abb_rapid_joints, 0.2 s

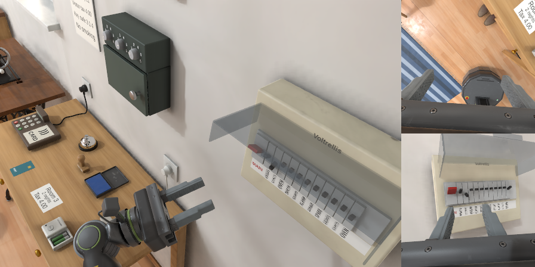R joints -6 58 124 -50 -90 -102, 417 -599 1334, 37 -87 33, -92 -39 0, 45. L joints 49 11 68 14 -116 8, 642 233 1094, 0 0 -100, 0 -100 0, 110. Torso joints 901. Camera 32 -595 1801, 77 2 -64, 7 -100 6
T_ROB_R: MoveAbsJ [-5.7,58.2,123.6,-50.1,-90.0,-102.5], vmax, fine, tool0;
T_ROB_R: g_MoveTo 45.1;
T_ROB_L: MoveAbsJ [49.0,11.5,68.2,13.8,-115.8,8.3], vmax, fine, tool0;
T_ROB_L: g_MoveTo 110.0;
Set_torso [901.5];

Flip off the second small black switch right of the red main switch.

T_ROB_R: MoveAbsJ [-5.8,48.2,126.9,-58.5,-87.2,-108.3], vmax, fine, tool0;
T_ROB_R: g_MoveTo 77.9;
